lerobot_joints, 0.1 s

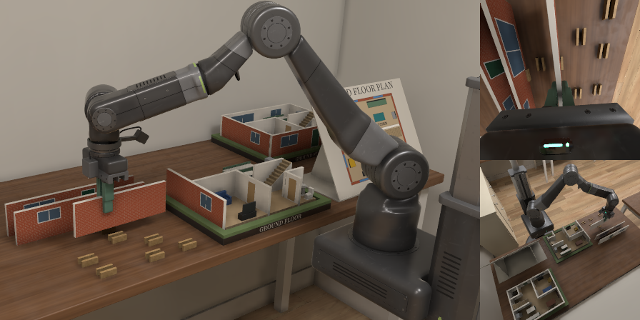R joints -62 53 57 0 70 151, 415 533 893, 0 0 -100, -100 -2 0, 8. Torso joints 410. Base. Camera -667 1121 1460, 70 -63 -35, -65 -76 6
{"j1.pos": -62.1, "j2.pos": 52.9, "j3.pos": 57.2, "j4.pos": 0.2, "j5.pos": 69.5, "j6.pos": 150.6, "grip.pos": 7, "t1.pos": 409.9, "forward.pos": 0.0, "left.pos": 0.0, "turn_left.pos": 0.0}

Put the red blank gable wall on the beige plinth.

{"j1.pos": -61.1, "j2.pos": 46.5, "j3.pos": 62.5, "j4.pos": -0.2, "j5.pos": 71.0, "j6.pos": 143.9, "grip.pos": 0, "t1.pos": 409.9, "forward.pos": 0.0, "left.pos": 0.1, "turn_left.pos": 0.0}
